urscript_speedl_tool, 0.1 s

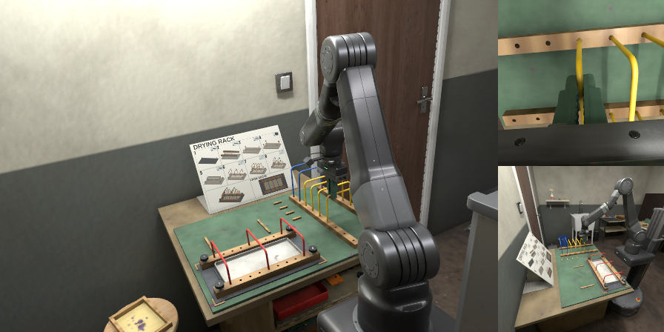R 234 563 1072, 1 100 0, -41 0 91, 5. Base. Camera 690, -4 37 93, 99 10 0

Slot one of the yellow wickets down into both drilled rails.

speedl(in_tool([0.000, -0.006, -0.142, 0.00, 0.00, 0.00]), a=5)
rq_move(255)
set_base([0.000, 0.000, 0.00])
